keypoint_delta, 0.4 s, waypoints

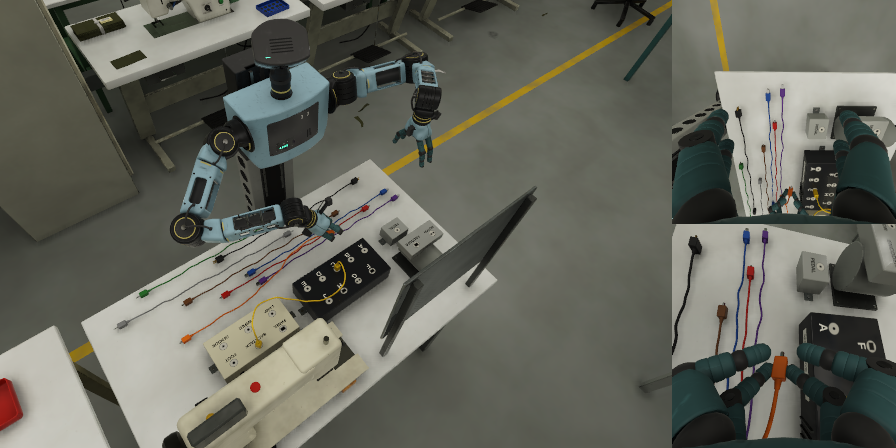R 57 1179 766, 57 78 26, 61 -19 -77, 21, tips 19 -19 109, 19 19 109, -19 8 128, -19 -19 132. L 318 1030 1004, 0 100 0, 61 0 -79, 112, tips 19 66 131, 19 -66 131, -19 -66 131, -19 66 131. Base. Camera 1306, 5 83 56, 100 -6 0

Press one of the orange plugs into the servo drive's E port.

R495470473451532471469528477t500500500i500500500m500486493r500515495 L500500500 B501500500
